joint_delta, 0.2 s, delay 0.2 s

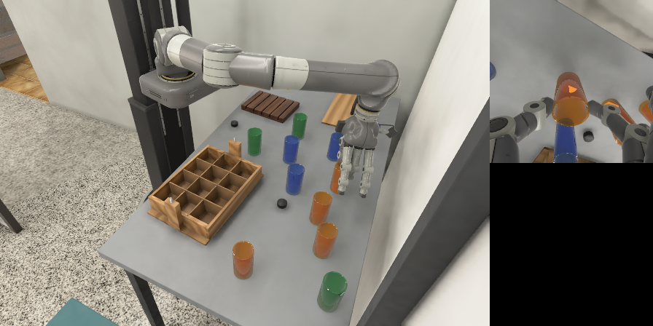R joints 25 78 80 64 -117 115 52, 741 53 110, -5 -13 -99, 61 -79 7, 44, tips 0 -36 175, 30 108 169, 0 32 177, -30 109 169. Torso joints 779. Base. Camera 968 -676 741, -49 57 -66, 76 65 0

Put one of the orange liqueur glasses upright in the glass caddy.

R578432544600523562542485t500524492i500489506m500463486r500489506 B500500500
